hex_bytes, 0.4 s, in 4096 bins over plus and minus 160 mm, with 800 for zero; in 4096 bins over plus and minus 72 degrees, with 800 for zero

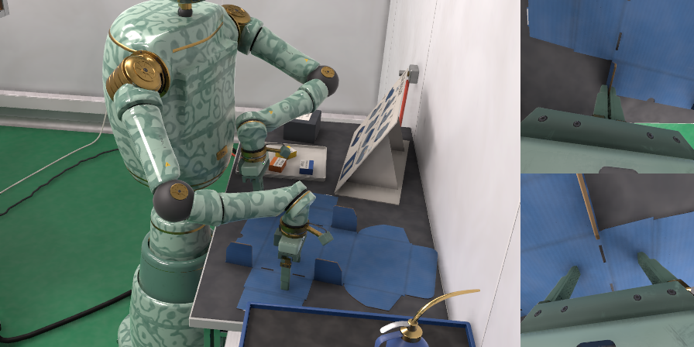R 106 1048 1300, -1 100 0, -28 0 -96, 104. L 26 1003 1569, 13 99 -6, -27 -2 -96, 2. Base. Camera 1912, 1 51 86, 100 -3 0

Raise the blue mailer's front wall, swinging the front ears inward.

8008008008008008000C683B8087D7802790804F57800800800
